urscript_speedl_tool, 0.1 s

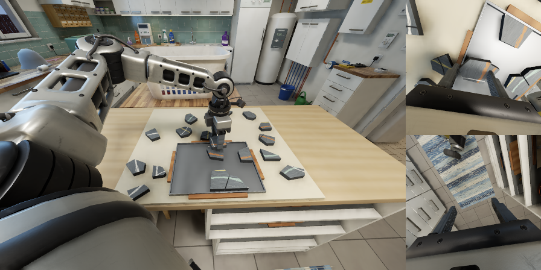R 422 299 -98, 0 100 0, 15 0 99, 80. L 54 346 386, 0 100 1, 21 0 -98, 63. Base. Head 38 40. Camera 412, 0 64 77, 100 0 0

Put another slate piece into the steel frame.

speedl(in_tool([0.000, 0.000, 0.000, 0.00, 0.00, 0.00]), a=5) # right
rq_move(70) # right
speedl(in_tool([0.118, 0.124, 0.006, -0.03, -0.02, 0.59]), a=5) # left
rq_move(134) # left
set_base([0.000, 0.000, 0.00])
set_head([0.00, 0.00])
